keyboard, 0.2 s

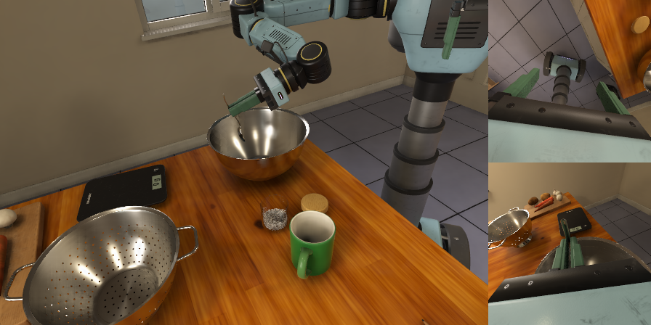R -56 312 651, -91 38 -14, -16 -1 99, 6. L 416 203 559, 0 100 0, -93 0 38, 110. Camera 511, -6 58 81, 99 11 0

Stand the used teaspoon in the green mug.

R> x6
